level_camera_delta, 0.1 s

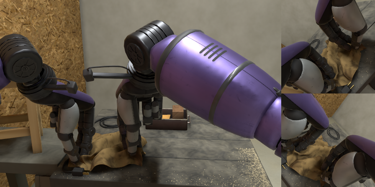R -33 384 789, 0 100 -1, -17 1 99, 0, tips 30 70 215, 41 95 217, 10 87 218, -18 75 98, -39 74 89. L -187 405 792, 0 100 0, -37 0 -93, 0, tips 26 -64 216, 41 -86 218, 11 -86 218, -17 -71 106, -37 -71 95. Camera 438, -1 28 96, 100 3 0

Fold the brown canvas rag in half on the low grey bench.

R500500500t499519493i499495498m500487494r500501500l501500500 L501476504500502500501t503474492i497512496m498511495r500499495l500499496
